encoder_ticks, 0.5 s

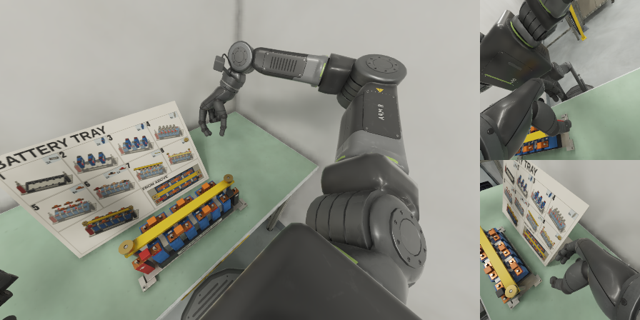R joints 125 66 -117 97 124 -68 7, 442 -284 198, -42 26 -87, 85 45 -28, 36, tips 15 21 124, 23 72 126, 6 72 126, -10 40 66, -22 39 59. L joints 117 48 -101 112 143 -101 -104, 298 188 222, 0 0 -100, 99 16 0, 50, tips 15 -14 124, 24 -79 125, 6 -80 125, -10 -40 66, -21 -39 59. Torso joints 261. Base. Head -42 45. Camera 85 -55 529, 48 -47 -74, -67 -74 5
3466,2801,714,3148,3454,1275,2124,36,15,21,124,23,72,126,6,72,126,-10,40,66,-22,39,59,3378,2589,904,3319,3670,900,861,50,15,-14,124,24,-79,125,6,-80,125,-10,-40,66,-21,-39,59,261,0,0,2048,1571,2561

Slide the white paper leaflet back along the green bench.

3406,2729,725,2983,3534,1277,2250,36,15,21,124,23,72,126,6,72,126,-10,40,66,-21,39,59,3379,2594,905,3319,3671,897,864,50,15,-14,124,24,-79,125,6,-80,125,-10,-40,65,-21,-39,59,261,0,0,2048,1573,2561
